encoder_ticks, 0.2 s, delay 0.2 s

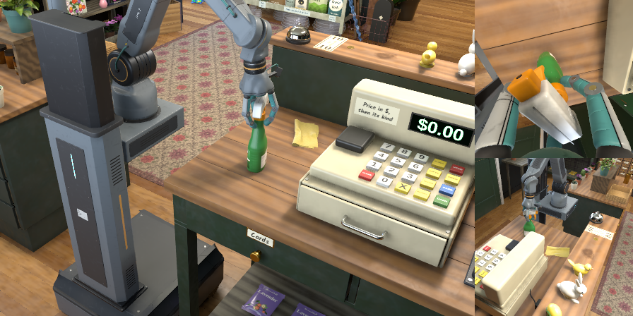R joints 92 21 105 -12 56 24, 56 -479 156, 4 -11 -99, -67 -74 6, 25, tips 0 -20 148, 17 10 148, -18 11 148. Torso joints 502. Camera -1005 -1077 826, 71 44 -55, 55 -84 3
3090,2287,3242,1916,2680,2316,25,0,-20,148,17,10,148,-18,11,148,502

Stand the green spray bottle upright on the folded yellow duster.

3090,2288,3240,1916,2681,2316,7,0,-2,139,-2,0,136,2,-2,136,501
